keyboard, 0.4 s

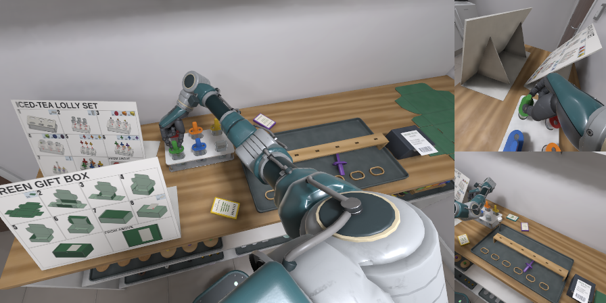R -188 574 439, 6 90 -43, -98 -4 -20, 4, tips 16 33 124, 16 60 125, 7 45 63, -10 43 56, -22 42 51. Base. Head -34 54. Camera 1590, 0 82 58, 100 0 0

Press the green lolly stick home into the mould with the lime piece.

> a1 f2 x4
